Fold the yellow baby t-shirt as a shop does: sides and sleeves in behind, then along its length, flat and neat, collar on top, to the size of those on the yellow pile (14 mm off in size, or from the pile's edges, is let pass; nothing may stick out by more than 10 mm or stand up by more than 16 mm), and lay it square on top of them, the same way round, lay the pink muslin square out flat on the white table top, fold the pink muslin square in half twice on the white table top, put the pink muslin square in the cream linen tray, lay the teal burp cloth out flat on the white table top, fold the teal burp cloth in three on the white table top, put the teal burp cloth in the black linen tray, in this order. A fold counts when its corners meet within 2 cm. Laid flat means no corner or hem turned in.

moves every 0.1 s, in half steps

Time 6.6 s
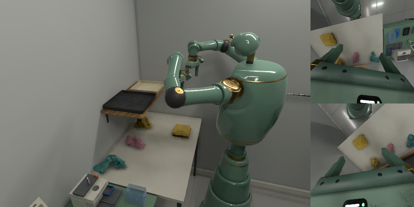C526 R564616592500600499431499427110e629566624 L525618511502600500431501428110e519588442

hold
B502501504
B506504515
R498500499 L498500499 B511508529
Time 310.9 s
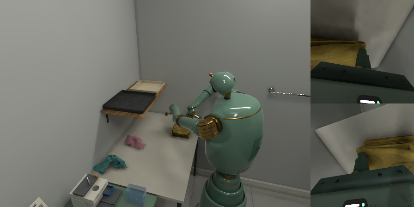C526 R571740632500592539468537413000e626656644 L546740642518589541529455585000e543681549

R499500497e500508500 L499502497
R499500494 L499500494
R500500493 L497500493
R498500492 L498500492
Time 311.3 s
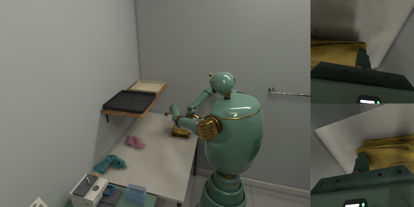C526 R571741631500592538468536413000e626657643 L546740641518589541529455585000e541682547

R498500492 L498500492
R498500492 L498500492
L500500493
R499500494 L499500494
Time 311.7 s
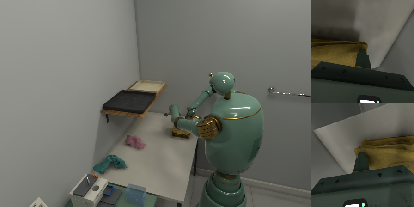C526 R571741630500592539468537413000e625657643 L546741640518589541529455585000e539684546

R499500494
L499498497
hold
L501500498
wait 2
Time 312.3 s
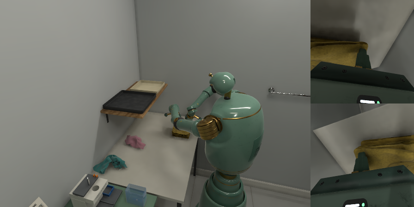C526 R571741630500592539468536413000e625657643 L546741639518589541529455585000e538685545

hold
R499500497 L499498497
R500500496 L499498494
R499498494 L499500494
R498498492 L497500493
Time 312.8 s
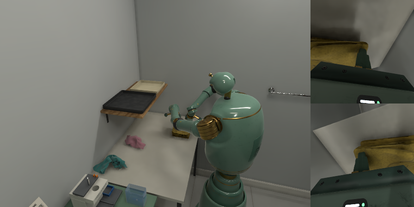C526 R570741629500592539468537413000e624657643 L545740639518589541529455585000e537685544

R498500492 L498500492
R498500492 L498500492
R498500492 L500500493
R498498492 L498500492
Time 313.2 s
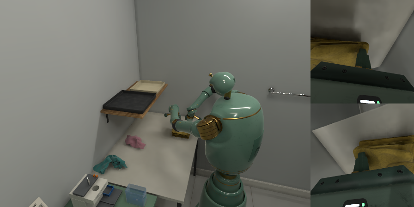C526 R570741628500592539468537413000e623657642 L545741637518589541529455585000e535687543

R500500493 L498500492
R499500494 L498500492
R499500494503500499500
L500498496
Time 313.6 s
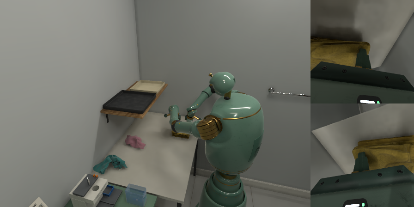C526 R570741626500592539468537413000e622657642 L545741636518589541529455585000e534688541

R499498497500500500500 L499498497
L499500497
R501500498
hold
hold
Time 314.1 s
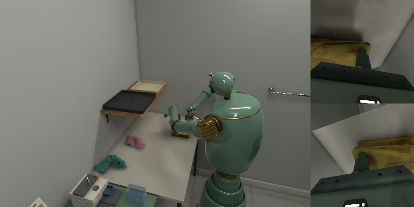C526 R570741626500592539468537413000e621657642 L545741636518589541529455585000e533688541

hold
R499498497
R499498494 L499498497
R499500494 L499498494
R499500494 L498500492
